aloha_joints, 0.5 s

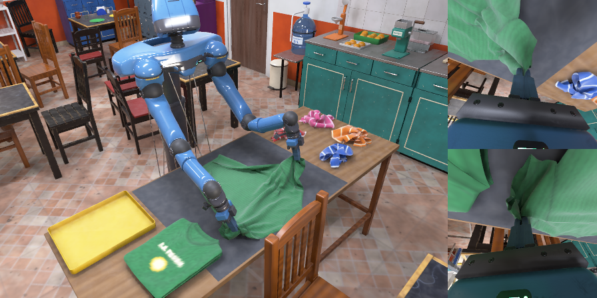R joints 11 55 38 17 -77 -47, 781 -279 869, 33 24 -91, -57 82 0, 3. L joints 0 43 79 -5 -109 18, 694 237 954, 23 9 -97, -35 94 0, 3. Torso joints 607. Base. Camera 1562 -952 1981, -65 52 -56, 65 76 -3
[0.002, 0.751, 1.386, -0.093, -1.903, 0.317, 0.03, 0.184, 0.960, 0.666, 0.305, -1.338, -0.821, 0.03, 0.607, 0.000, 0.000, 0.000]

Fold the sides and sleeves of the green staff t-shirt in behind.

[0.098, 0.708, 1.320, -0.108, -1.805, 0.407, 0.00, 0.190, 0.976, 0.624, 0.320, -1.324, -0.889, 0.01, 0.607, 0.000, 0.000, 0.000]
